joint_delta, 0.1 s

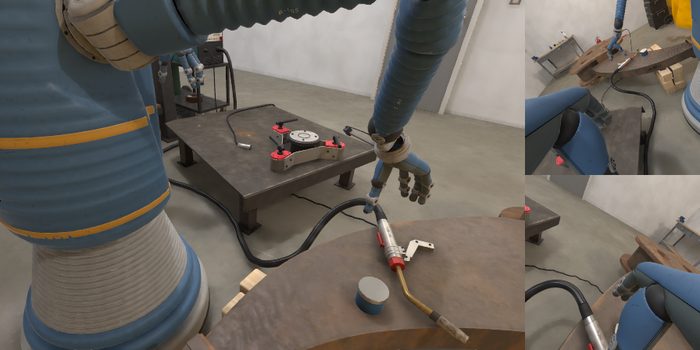R joints 127 61 7 102 32 28 -75, 626 -643 223, 1 -1 -100, 93 -38 1, 154, tips 26 -17 196, 37 164 200, 7 167 200, -22 169 194. L joints 143 30 -5 102 26 -43 -116, 589 371 427, -1 -1 -100, -29 96 0, 154, tips 26 17 196, 37 -167 198, 7 -168 200, -22 -169 194. Torso joints 21. Camera -244 -802 744, 68 53 -50, 63 -77 4

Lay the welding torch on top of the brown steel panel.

R599470417531560473460500t500500500i500503499m500500500r500500500 L501500500501500501500500t500500500i500500500m500500500r500500500
